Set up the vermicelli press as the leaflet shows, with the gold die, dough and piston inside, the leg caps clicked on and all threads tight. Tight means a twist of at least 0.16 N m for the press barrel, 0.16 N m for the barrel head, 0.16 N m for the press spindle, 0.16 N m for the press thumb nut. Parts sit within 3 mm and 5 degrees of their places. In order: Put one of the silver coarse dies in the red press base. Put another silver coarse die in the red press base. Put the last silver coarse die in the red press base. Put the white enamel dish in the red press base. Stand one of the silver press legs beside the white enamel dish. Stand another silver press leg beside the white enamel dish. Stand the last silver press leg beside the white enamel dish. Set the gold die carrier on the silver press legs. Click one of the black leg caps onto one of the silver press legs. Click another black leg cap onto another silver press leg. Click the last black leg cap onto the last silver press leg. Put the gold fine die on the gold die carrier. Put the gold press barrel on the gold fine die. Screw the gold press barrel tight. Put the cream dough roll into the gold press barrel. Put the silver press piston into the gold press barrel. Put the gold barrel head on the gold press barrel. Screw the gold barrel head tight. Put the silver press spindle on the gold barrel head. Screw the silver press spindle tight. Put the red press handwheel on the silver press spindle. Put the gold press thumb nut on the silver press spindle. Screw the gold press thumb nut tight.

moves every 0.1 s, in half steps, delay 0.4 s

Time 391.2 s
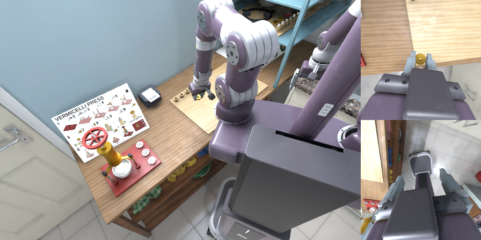C553 R614664400501600501590500457094e612548363 L497688424489595528592500538028e513567386

B478512499
B490505500
hold
hold
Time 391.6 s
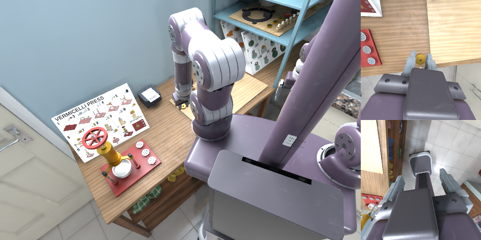C553 R595664386501600501590500457094e596548351 L479688411489595528593499538028e496567374

hold
hold
hold
hold
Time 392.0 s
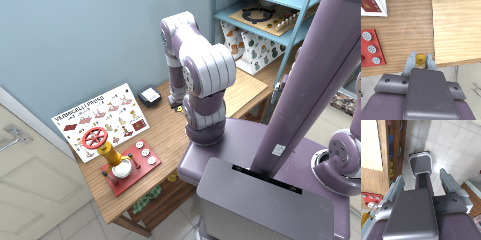C553 R595665386500600500590500457094e593548349 L479688410489596527593500538028e494567372

hold
hold
hold
Re500500498 L487490489500494500500e492490499
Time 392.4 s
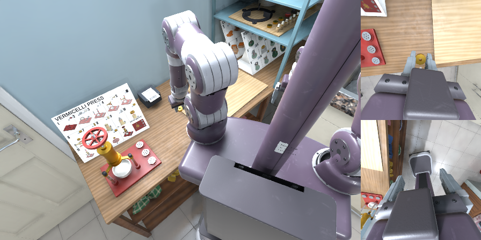C553 R594664386501600500590500457094e593548349 L478688410489596528593500538028e494567372

Re500500496 L470478477500486500500e484478496
Re500500496 L450466463500476500500e475466491
Re500500496 L433458451500468500500e465456486
L423454446500466500500
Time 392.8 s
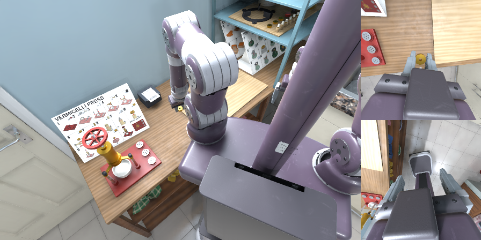C553 R595665386500600500590500457094e593549349 L478687410488596527592500540028e493567372

L419452443498464502500
L418450441498462502500
L418448439498462502500
L416448435498464500500
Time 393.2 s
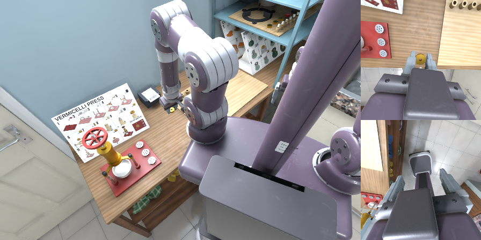C553 R595665386500600500590500457094e593549349 L465679401484595525582498558028e487558369

L414448437500466500500
L416450439500468502500
L424452440500470502500
L439462449498476502500
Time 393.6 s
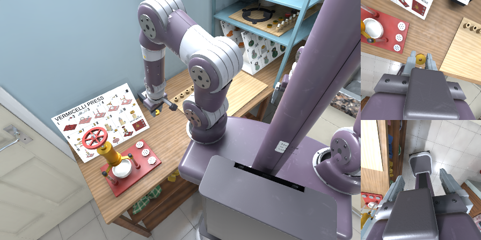C553 R595665386500600500590500457094e593549349 L446667389477596518560500580028e485551361

L456470463498484502500
L467478472498488502500
L470478475500488500500
L470478475500488500500
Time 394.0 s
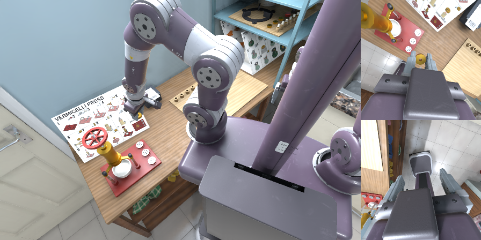C553 R595665386500600500590500457094e593549349 L433659380474596514545499589028e483547354

L455470465500486500500
L435460451500480500500
L424456442500476500500
L420458439498476502500
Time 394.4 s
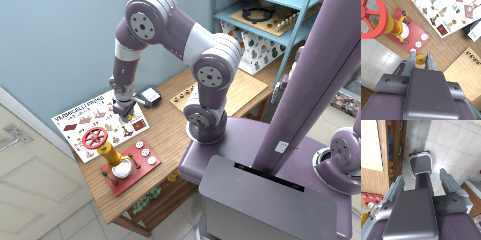C553 R595665386500600500590500457094e593549349 L426655374473596511537500593028e482546352

L422464442498480502500
L427472444498482502500
L444486456498486502500
L465502472500492502500
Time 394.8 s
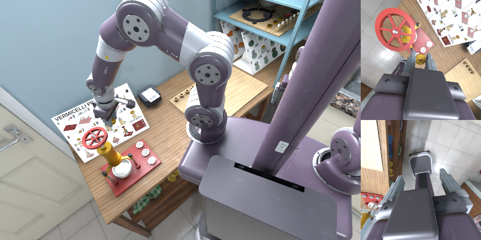C553 R595665386500600500590500457094e593549349 L407645362472596506520499598028e477545348

L485508488
L498504496
L502498498
hold
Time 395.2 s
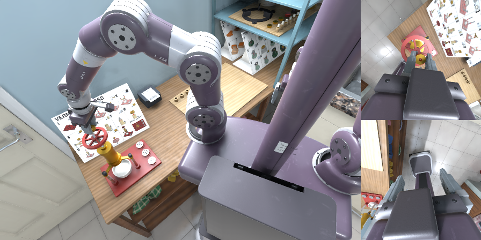C553 R595664386500600500590500457094e593549349 L397644355471596504512500599028e469547346

hold
hold
L502500498
L502502496
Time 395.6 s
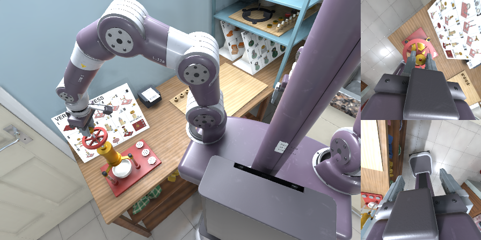C553 R595665386500600500590500457094e593549349 L396644354471596504512500599028e468548346

L503506494
L503506494
L502506496
L502508496
L502508496
L502508498
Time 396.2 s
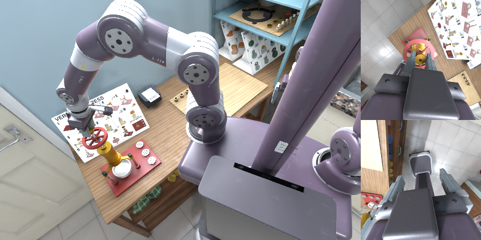C553 R595665386500600500590500457094e593549349 L396646353471596504512500599028e468548346

L504508500
L504508500
L502508498
L502508498
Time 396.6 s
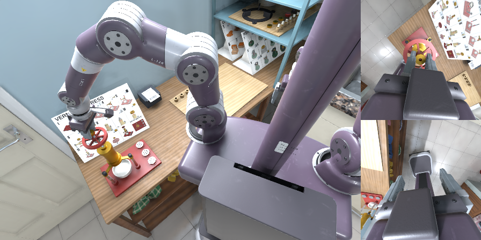C553 R595664386500600500590500457094e593549349 L396648353471596504512500599028e467549346

L502508498
L502506498
L502508500
L502498500
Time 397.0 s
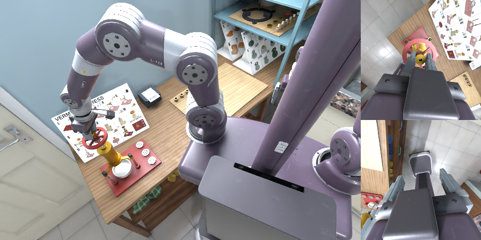C553 R595665386500600500590500457094e593549349 L396650353471596504512500599028e466550346

hold
hold
L502498498
hold
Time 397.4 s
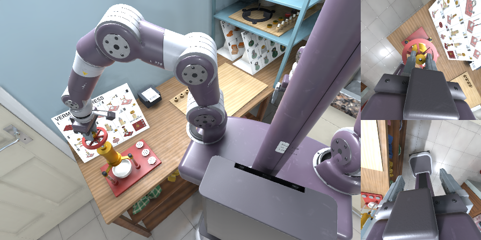C553 R595665386500600500590500457094e593549349 L397651353471596504512500599028e466550346

hold
L502498498500500500515
L502498498500500500513
hold
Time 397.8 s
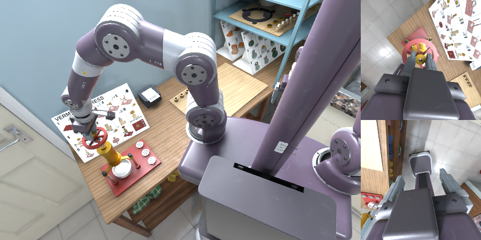C553 R595665386500600500590500457094e593549349 L396651353471596504512500599028e466550346

L502498500
hold
L504498498499500492500
L504500498498500480500
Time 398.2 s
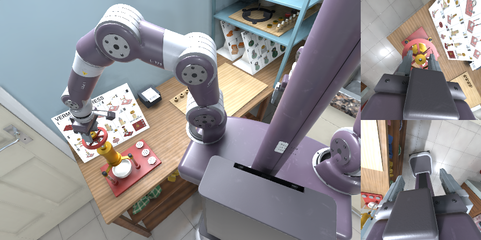C553 R595664386500600500590500457094e593549349 L396651353471596504512500599041e466550346

L504502498497500474500
L504504498497500474500
L506504499499500474500
L506502499499498474500
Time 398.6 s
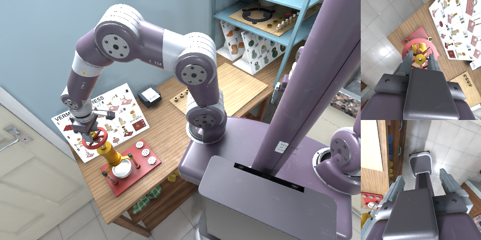C553 R595665386500600500590500457094e593549349 L397651353478597503512500599041e463551346

L506500499500468482500
L504498498499428492500
L504498498498404498500
L502498498500396500500
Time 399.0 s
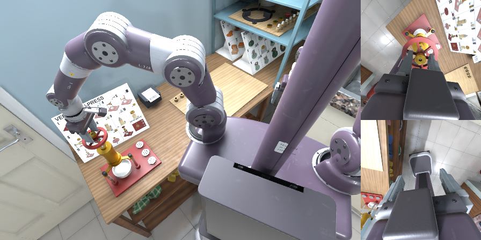C553 R595664386500600500590500457094e593549349 L397652353498600501511499599041e456555347

L502498500500396500500
L502498500500398500500
L500498498500398500500
L500498498498396500500
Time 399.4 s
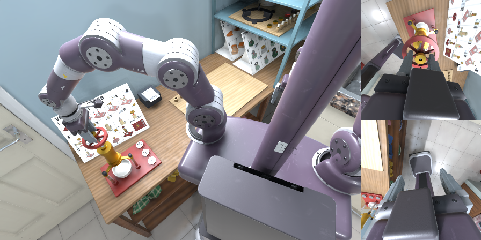C553 R595664386500600501590500457094e593549349 L398652353502600500457501590041e454556347

L502498500498398500500
L502498500500398500500
L502498498500398500500
L502498498498398500500
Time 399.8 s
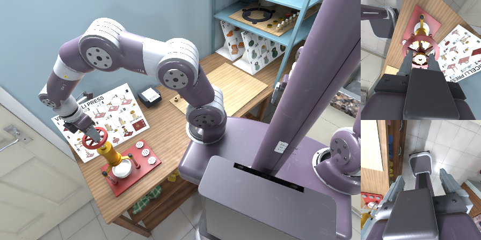C553 R595664386500600500590500457094e593549349 L398652353502600501403502524041e454556347

L502498498498428500500
L502498500500470500500
hold
L502498498500500502475
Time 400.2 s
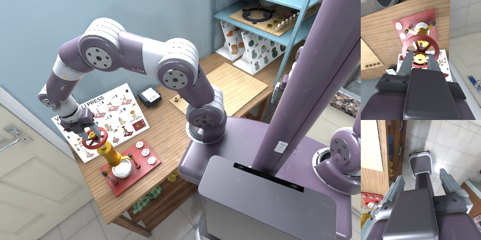C553 R595664386500600500590500457094e593549349 L398652353502600501410502457041e454556347

hold
hold
hold
L502498498
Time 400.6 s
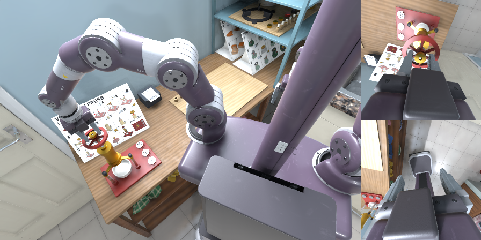C553 R595664386500600500590500457094e593549349 L398652353501600501422502438029e454556347

hold
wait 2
L502500498500546500500
L502500498500590500500
L504500498500606500500
